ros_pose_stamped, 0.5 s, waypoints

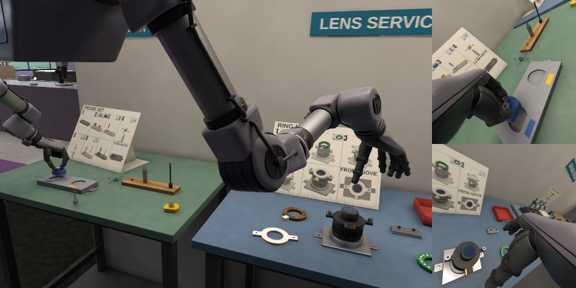R 584 -428 1120, 7 3 -100, 91 -41 5, 96, tips 15 -12 123, 26 105 124, 5 106 125, -16 106 122, -40 102 103. L 237 669 953, 8 3 -100, -98 20 -7, 11, tips 15 -32 124, 21 -58 125, 5 -59 125, -12 -43 56, -28 -40 51. Base. Camera -220 -578 1399, 73 62 -28, 65 -76 2
right_pose: {position: {x: 0.5844, y: -0.4276, z: 1.1199}, orientation: {x: 0.840, y: 0.542, z: 0.036, w: 0.007}}
right_gripper: {position: 0.0960}
right_thumb: {thumb_x: 0.0150, thumb_y: -0.0120, thumb_z: 0.1231}
right_index: {index_x: 0.0259, index_y: 0.1054, index_z: 0.1244}
right_middle: {middle_x: 0.0050, middle_y: 0.1063, middle_z: 0.1253}
right_ring: {ring_x: -0.0161, ring_y: 0.1062, ring_z: 0.1217}
right_little: {little_x: -0.0397, little_y: 0.1020, little_z: 0.1032}
left_pose: {position: {x: 0.2367, y: 0.6694, z: 0.9530}, orientation: {x: -0.632, y: 0.774, z: -0.011, w: 0.040}}
left_gripper: {position: 0.0114}
left_thumb: {thumb_x: 0.0147, thumb_y: -0.0319, thumb_z: 0.1241}
left_index: {index_x: 0.0214, index_y: -0.0578, index_z: 0.1248}
left_middle: {middle_x: 0.0050, middle_y: -0.0589, middle_z: 0.1255}
left_ring: {ring_x: -0.0118, ring_y: -0.0428, ring_z: 0.0557}
left_little: {little_x: -0.0277, little_y: -0.0400, little_z: 0.0510}
base: {forward: 0.0000, left: 0.0000, turn_left: 0.000}

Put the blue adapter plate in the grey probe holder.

right_pose: {position: {x: 0.5845, y: -0.4277, z: 1.1200}, orientation: {x: 0.840, y: 0.542, z: 0.036, w: 0.007}}
left_pose: {position: {x: 0.2257, y: 0.6759, z: 0.9404}, orientation: {x: -0.630, y: 0.776, z: -0.012, w: 0.038}}
left_gripper: {position: 0.0000}
left_thumb: {thumb_x: 0.0160, thumb_y: -0.0456, thumb_z: 0.1201}
left_index: {index_x: 0.0214, index_y: -0.0518, index_z: 0.1229}
left_middle: {middle_x: 0.0050, middle_y: -0.0525, middle_z: 0.1228}
left_ring: {ring_x: -0.0116, ring_y: -0.0420, ring_z: 0.0564}
left_little: {little_x: -0.0274, little_y: -0.0397, little_z: 0.0511}
base: {forward: 0.0000, left: 0.0003, turn_left: -0.001}
